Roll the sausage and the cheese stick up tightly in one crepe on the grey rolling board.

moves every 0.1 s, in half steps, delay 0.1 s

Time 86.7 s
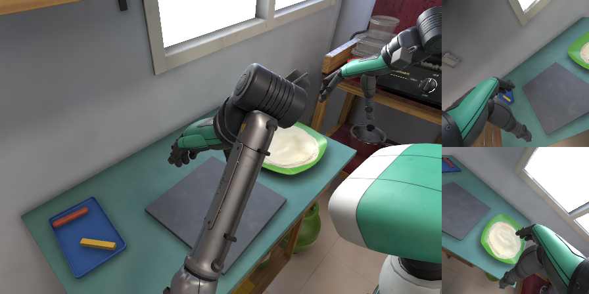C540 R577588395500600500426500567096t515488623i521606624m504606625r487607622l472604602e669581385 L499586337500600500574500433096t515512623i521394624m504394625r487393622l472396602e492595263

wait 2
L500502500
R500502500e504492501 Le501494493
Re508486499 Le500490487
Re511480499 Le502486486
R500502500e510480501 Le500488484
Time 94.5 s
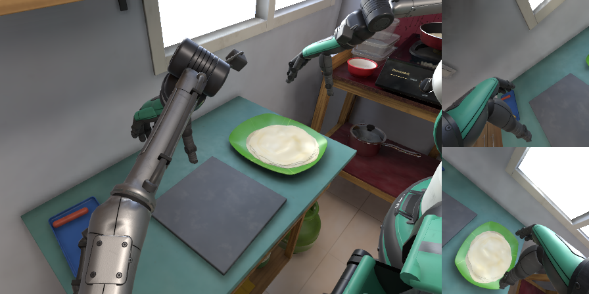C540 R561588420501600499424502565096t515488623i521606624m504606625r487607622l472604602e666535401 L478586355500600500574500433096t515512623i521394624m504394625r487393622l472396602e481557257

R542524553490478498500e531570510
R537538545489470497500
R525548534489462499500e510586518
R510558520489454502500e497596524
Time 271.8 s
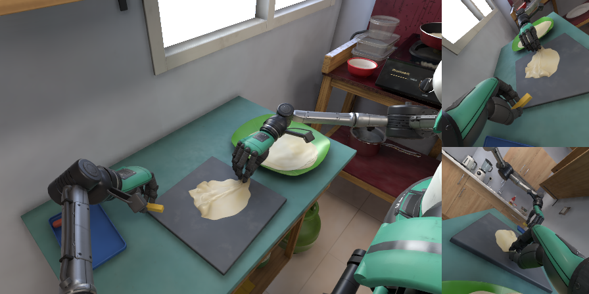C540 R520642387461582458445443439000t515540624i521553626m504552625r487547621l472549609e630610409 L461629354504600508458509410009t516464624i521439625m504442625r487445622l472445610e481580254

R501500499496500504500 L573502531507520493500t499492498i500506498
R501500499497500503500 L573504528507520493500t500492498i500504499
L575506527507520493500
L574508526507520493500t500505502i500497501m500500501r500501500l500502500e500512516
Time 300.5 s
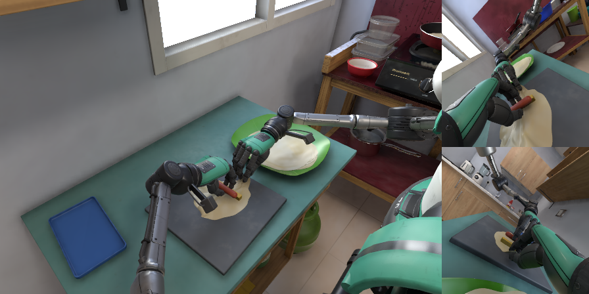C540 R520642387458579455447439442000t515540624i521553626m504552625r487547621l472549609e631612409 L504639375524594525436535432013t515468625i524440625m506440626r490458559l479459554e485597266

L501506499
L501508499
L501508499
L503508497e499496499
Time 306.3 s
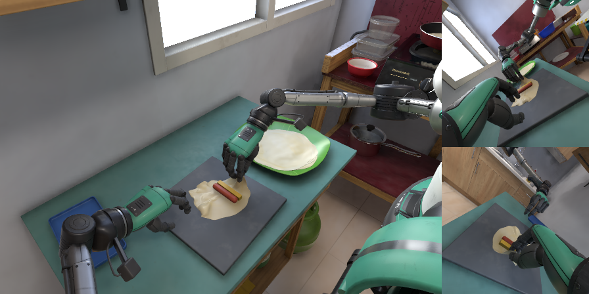C540 R515636382488598487434483427000t515540624i521553626m504552625r487547621l472549609e618598416 L477631345534586537442550436031t514476625i524430626m506430625r490460566l479461559e487593244

R488494487518500484500
R487496488516500485500
R487496488516500485500
R488496487515500487500
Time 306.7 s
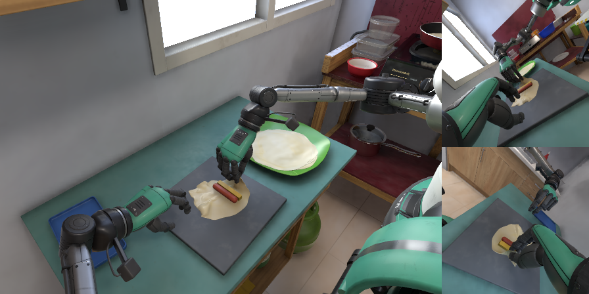C540 R513635380500600500433500426000t515540624i521553626m504552625r487547621l472549609e609593416 L477631345534586537442550436031t514476625i524430626m506430625r490460566l479461559e487593244

R489496488513500488500
R492498491510500491500
R495498494509500495500
R497498497506500498500
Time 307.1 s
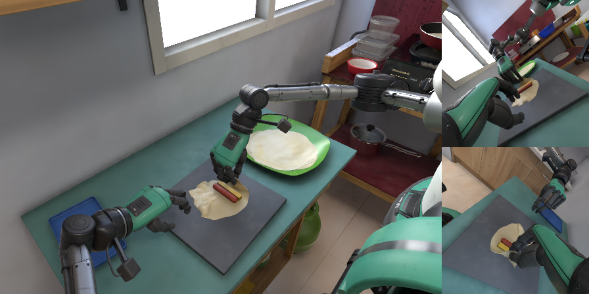C540 R511635378508599509433512426000t515540624i521553626m504552625r487547621l472549609e602590414 L477631345534586537442550436031t514476625i524430626m506430625r490460566l479461559e487593244

hold
hold
hold
R499500499503500497500
R496500496506500495500
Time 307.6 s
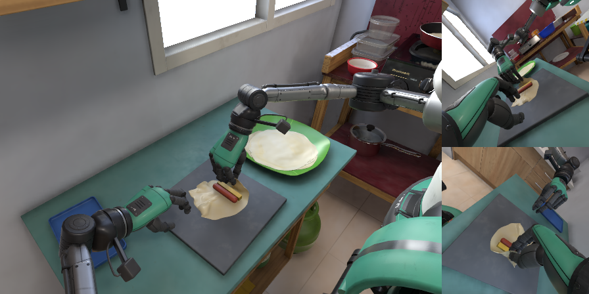C540 R511634378509599511433514427000t515540624i521553626m504552625r487547621l472549609e600589414 L477631345534586537442550436031t514476625i524430626m506430625r490460566l479461559e487593244

R492500491510500491500
R489502488513500488500
R488502487516500485500
R487502485518500484500
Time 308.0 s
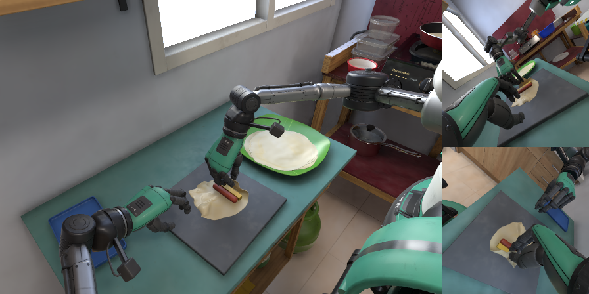C540 R509635377517597519435525428000t515540624i521553626m504552625r487547621l472549609e595588412 L477631345534586537442550436031t514476625i524430626m506430625r490460566l479461559e487593244

R487504485518500484500
R488506487518500484500
R488508487518500484500
R488510487519500486500
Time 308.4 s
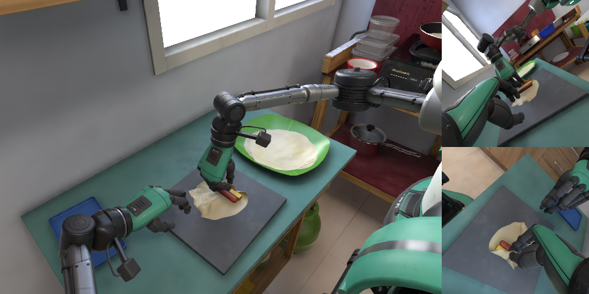C540 R507636374529591531439542433000t515540624i521553626m504552625r487547621l472549609e585584407 L477631345534586537442550436031t514476625i524430626m506430625r490460566l479461559e487593244

R488512487521500484500
R488512487518500484500
R489514488516500485500
R492512491515500487500
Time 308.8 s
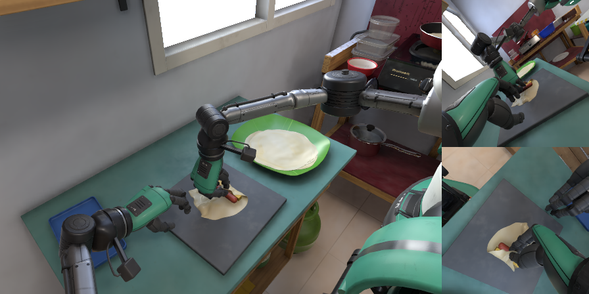C540 R505638372538582542445557439000t515540624i521553626m504552625r487547621l472549609e575582399 L477631345534586537442550436031t514476625i524430626m506430625r490460566l479461559e487593244

R493508493512500489500
R496506496509498495500
R499504499506498498500
R500502500501500499500
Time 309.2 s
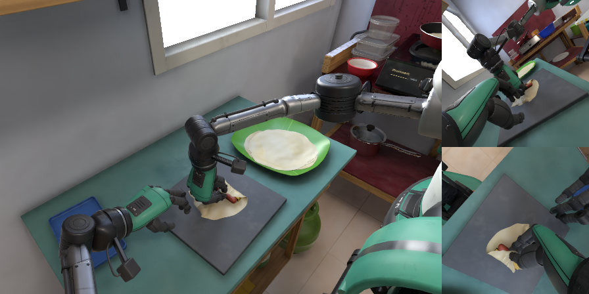C540 R503640371544575550450567445000t515540624i521553626m504552625r487547621l472549609e569581393 L477631345534586537442550436031t514476625i524430626m506430625r490460566l479461559e487593244

hold
hold
R501498499497500503500
R503498500494500505500e510496515
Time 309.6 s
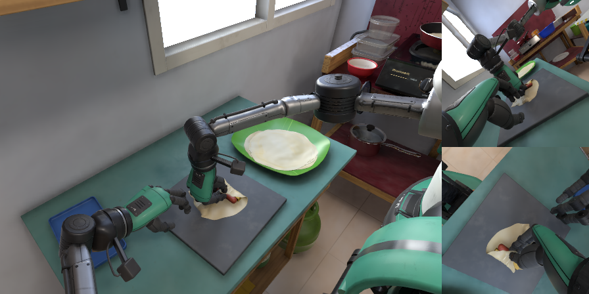C540 R503640371545574550450567445000t515540624i521553626m504552625r487547621l472549609e569581392 L477631345534586537442550436031t514476625i524430626m506430625r490460566l479461559e487593244

R503500503491500508500
R503500503488500511500
R503498503485500513500
R503496503485500513500
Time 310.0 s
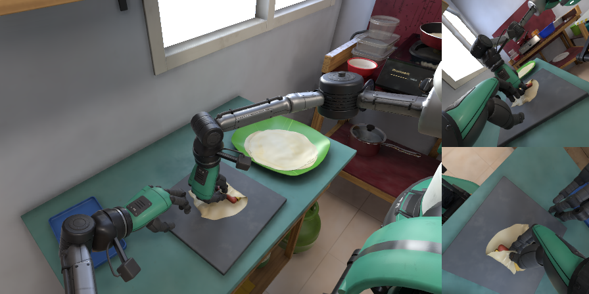C540 R504641371539581544446559440000t515540624i521553626m504552625r487547621l472549609e572582396 L477631345534586537442550436031t514476625i524430626m506430625r490460566l479461559e487593244

R503498503485500513500t501506498i500496498m500500499r500502500l500502500
R503500503484500515500t500502500i500499499m500502500r500506500l500505500
R503500503484500515500t500496500i500505500m500505500r500507500l500508500
R501498501484500515500t500497500i500502499m500503500r500507500l500505500
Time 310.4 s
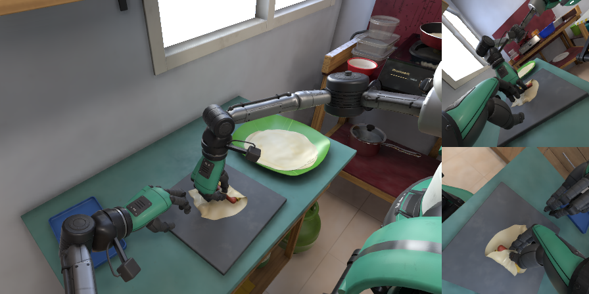C540 R504640371530589534440545434000t515541624i521554626m504553625r487551621l472553609e578584402 L477631345534586537442550436031t514476625i524430626m506430625r490460566l479461559e487593244

R500498500484500515500t500493500i500505499m500506500r500508500l500505500
R500498500485500513500t500497500i500502499m500502500r500504500l500504500
R500498500484500512500t500495500i500505500m500505500r500506500l500507500
R499498499482500513500t500497500i500503500m500503500r500503500
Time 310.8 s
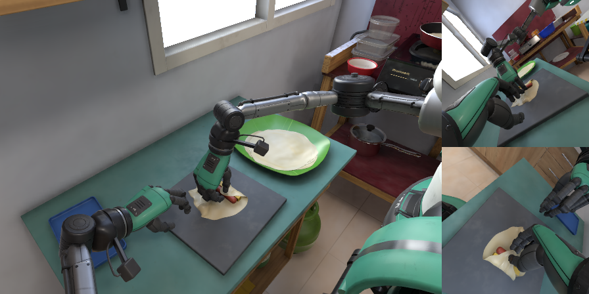C540 R503640371520595523436531429009t515535624i521559625m504558625r487559621l472560609e585588406 L477631345534586537442550436031t514476625i524430626m506430625r490460566l479461559e487593244

R500500497485500513500t500495500i500505500m500506500r500506500l500506500
R500498497487500512500t500497500i500502500m500503500r500503500l500503500
R499498499490502509500t500496500i500504500m500504500r500504500l500504500
R500498500494500505500
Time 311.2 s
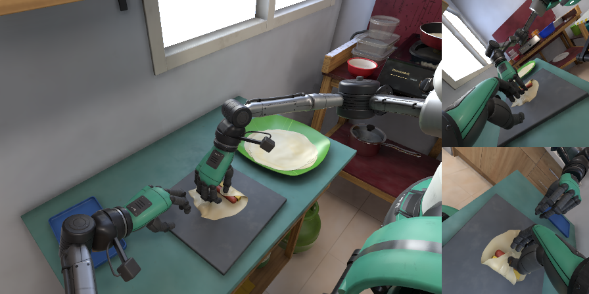C540 R503640370512598514434518427018t514530624i521563625m504564625r487564621l472566609e590591408 L477631345534586537442550436031t514476625i524430626m506430625r490460566l479461559e487593244

R500498500497500503500
Re501494504
Le499492499
hold
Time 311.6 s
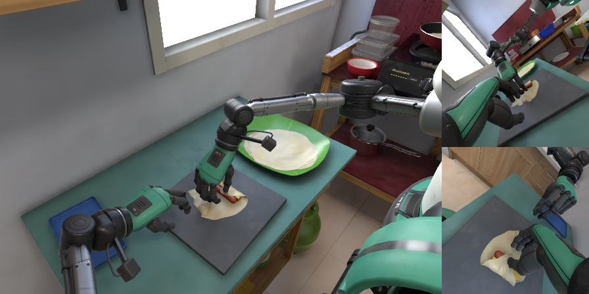C540 R502640370509599511433514427023t514528624i521566625m504566625r487566621l472568609e591592409 L477631345534586537442550436031t514476625i524430626m506430625r490460566l479461559e487593244

L499498499
hold
hold
hold
hold
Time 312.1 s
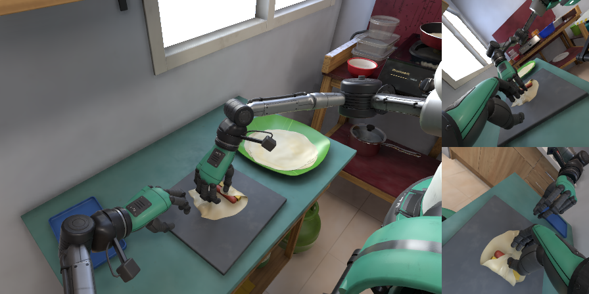C540 R502640370509599511433514427023t514528624i521566625m504566625r487566621l472568609e591591409 L477631345534586537442550436031t514476625i524430626m506430625r490460566l479461559e487592244

R501500499499500501500
hold
R501500499497500503500
hold
R499500499499500501500
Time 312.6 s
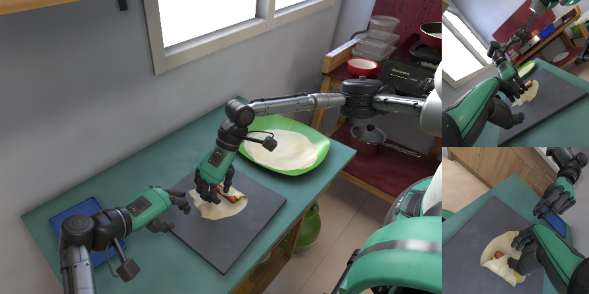C540 R503640370508599509433512427023t514528624i521566625m504566625r487566621l472568609e592592409 L477631345534586537442550436031t514476625i524430626m506430625r490460566l479461559e487592244

R496500496499500501500t501500500
R495500494499500501500
R495500494499500501500
R495502494499500501500
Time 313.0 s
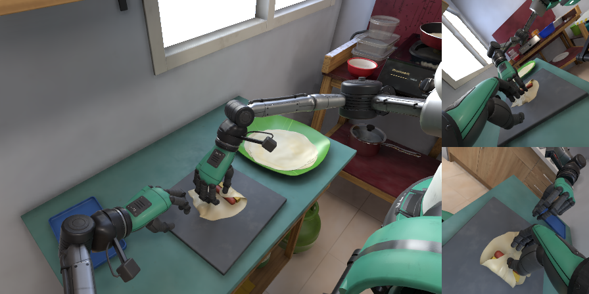C540 R502640369507599508433511426024t515527624i521566625m504566625r487566621l472568609e592592409 L477631345534586537442550436031t514476625i524430626m506430625r490460566l479461559e487592244

R496502493499500501500
R498502494499500501500t500501500
R497502497t500502500
R499502499499500501500
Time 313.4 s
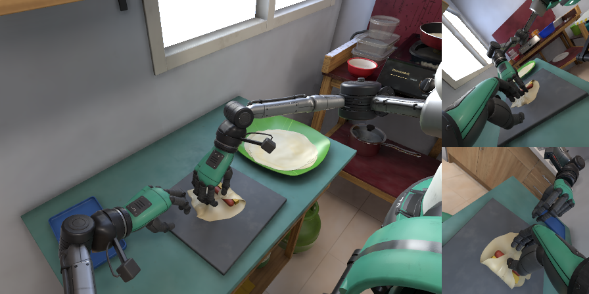C540 R501640368506600507433510426024t515527624i521566625m504566625r487566621l472568609e591592408 L477631345534586537442550436031t514476625i524430626m506430625r490460566l479461559e487592244

hold
hold
R500500500499500501500t501503500
R501498501496500504500
R503496503496500504500
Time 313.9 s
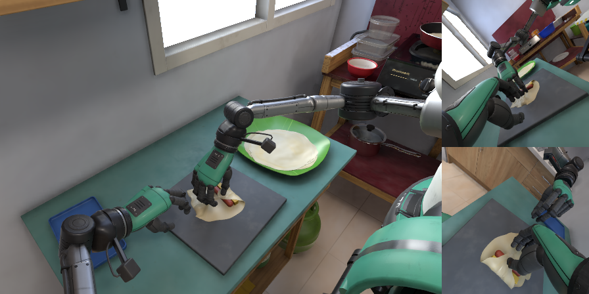C540 R501640368506600506433509426023t515528625i521566625m504566625r487566621l472568609e592593408 L477631345534586537442550436031t514476625i524430626m506430625r490460566l479461559e487592244

R503494503496500504500
R501492501496500504500
R501494501496500504500t499499500
R501496501497500503500
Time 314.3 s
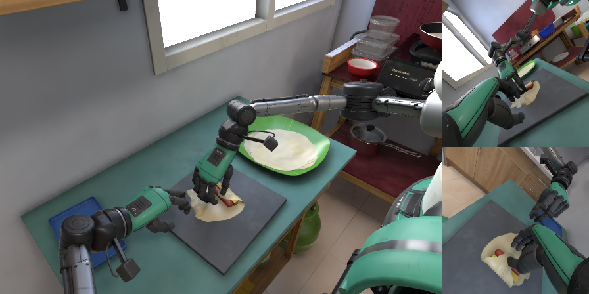C540 R501639368503600503433504426021t516530624i521566625m504566625r487566621l472568609e594594409 L477631345534586537442550436031t514476625i524430626m506430625r490460566l479461559e487592244

hold
Rt500499500
hold
Rt500499500
R500496500497500503500
R501494501496500504500t500499500i500501500m500501500r500501500
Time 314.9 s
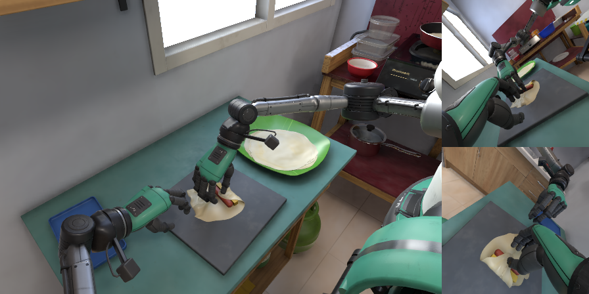C540 R501638368501600502433502426023t515528625i521566625m504566625r487566621l472568609e594594410 L477631345534586537442550436031t514476625i524430626m506430625r490460566l479461559e487592244

R504492504493500507500
R504490504491500508500t500497500i500503500m500503500r500503500l500503500
R507490505491500508500t500497500l500504500
R509492508493500507500m500502500
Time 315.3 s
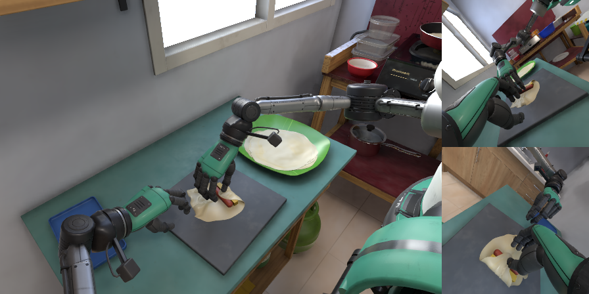C540 R501637369497600497433495426026t515527625i521567625m504567625r487568621l472569609e597595411 L477631345534586537442550436031t514476625i524430626m506430625r490460566l479461559e487592244

R508494509496500504500t500495500i500505500m500505500r500505500l500505500
R508498509497500503500t500497500i500502500m500502500r500503500l500502500
R509498510t500493500i500506500m500506500r500506500l500506500
R511498512499500501500t500498500i500502500m500502500r500502500l500502500
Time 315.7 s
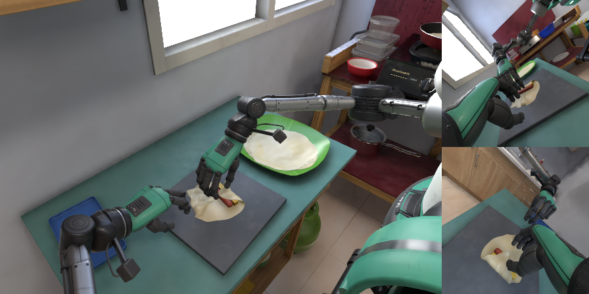C540 R503636370493600493433490426035t515522625i521572625m504572625r487572621l472574609e601596412 L477631345534586537442550436031t514476625i524430626m506430625r490460566l479461559e487592244

R509498510499500501500t500495500i500505500m500505500r500505500l501505500
R507500507
R504500502
hold
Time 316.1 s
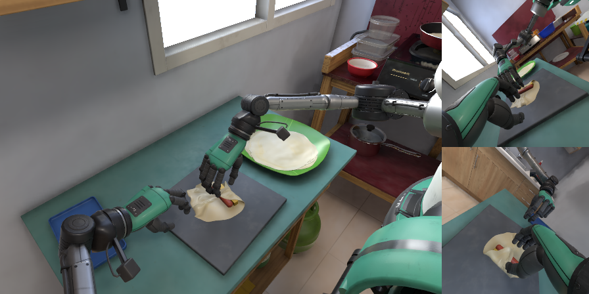C540 R505635372492599492433489427045t514517625i521577625m504577625r487578621l473580610e604597413 L477631345534586537442550436031t514476625i524430626m506430625r490460566l479461559e487592244

hold
hold
R503498503499502501500t501499500i500501500m500501500 L504498507498502504500t501500500
R507498505497506503500r500501500l500501500 L509498513494504508500t501499500i500501500m500501500
R512500508497508503500t500499500m500501500 L514498522489508512500
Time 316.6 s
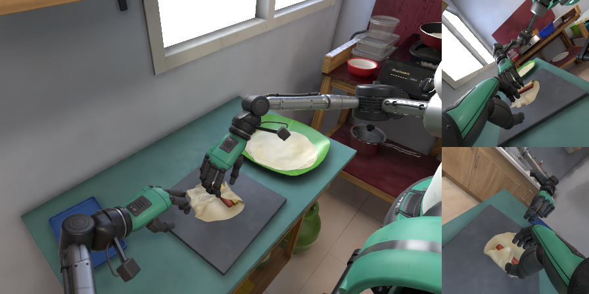C540 R505635372492599492433488427047t515516625i521578625m504578625r487578621l473580610e604597413 L477631346533587536441549436031t515476625i524430626m506430625r490460566l479461559e487592245

R514500509497510503500t500498500i500502500m500502500r500502500l500502500 L515500526486510515500t500498500i500502500
R512500511496514504500 L517504528485510516500i500501500
R513500512496516504500t500498500r500502500l500502500 L518508529482512519500t500498500i500501500
R515500511496514504500 L518508529483512520500m500501500
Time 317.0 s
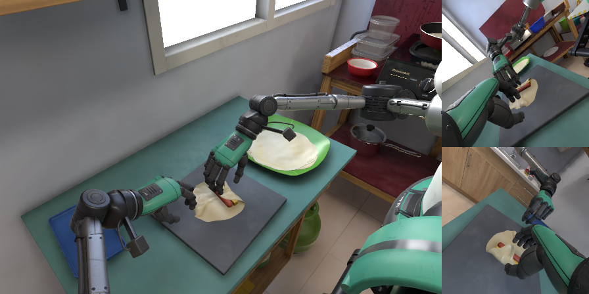C540 R507635374489599490427485433050t515514625i521579625m504580625r487580621l473582610e610598414 L480632351526593526432537436028t515475625i524432626m506431625r490460566l479461559e485591251

R514500509497512505500i500501500m500501500 L520510528483512520500i500502500m500502500
R511500506498510504500 L521516524482512519500
R507500505499508501500 L520520522483512517500i500501500
R504500502 L517526517489508512500
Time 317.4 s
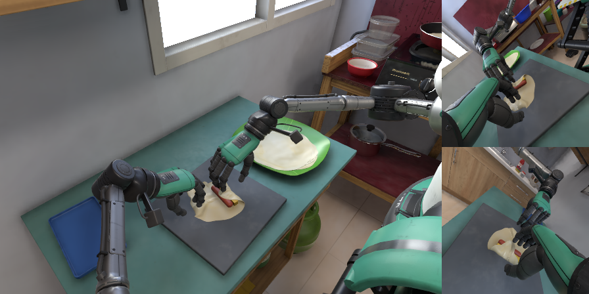C540 R510636376484598489422481441052t515513625i521580625m504581625r487581621l473583610e616598415 L484635356514598511423518439025t515473625i524434626m506433625r490460566l479461559e483590260

L515532511
L511530506
L507524502
R500500500 L506512500
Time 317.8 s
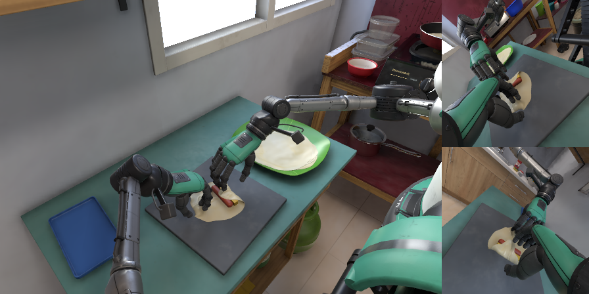C540 R510636376484598489421480442053t515513625i521581625m504581625r487581621l473583610e617598415 L487641359509599506420511441025t515473625i524434626m506433625r490460566l479461559e483592264

L503504500
L500500500
hold
hold
hold
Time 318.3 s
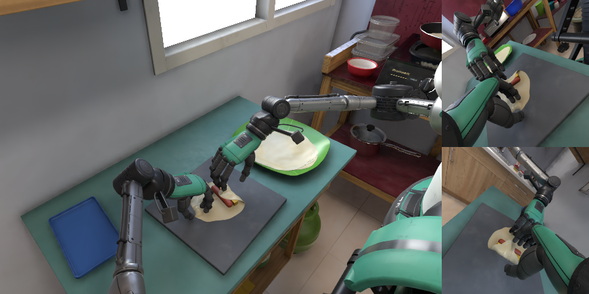C540 R510636377484598489421481442053t515513625i521581625m504581625r487581621l473583610e617598415 L487643359509599506420511441025t515473625i524434626m506433625r490460566l479461559e483593264

Lt500498500i500501500m500501500
L501498501t500497500i500503500m500503500
L501498501501500499500t500495499m500502500
L503500503t500494498i499504499m500503499r500500497l500499498e497494500
L503500503t500499500i500501500m500501500r500499500l500500501
L501498504501500499500t500497499i500502499m500502499r500499500l500500501
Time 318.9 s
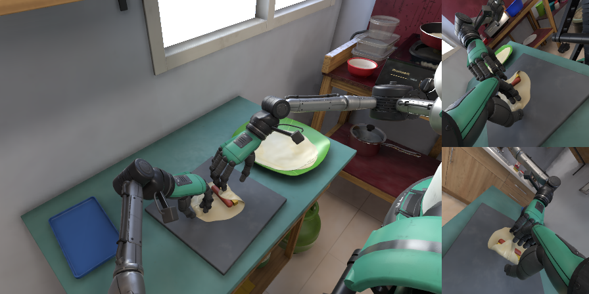C540 R510636376484598489421481442053t515513625i521581625m504581625r487581621l473583610e617598415 L488643359510599507420512442017t515468624i524437625m506436625r490460565l479461559e483592265

Lt500496499i500502499r500499498l500500498
L501500501
L501500501i500501500m500501500r500500497
Lr500500497l501499498
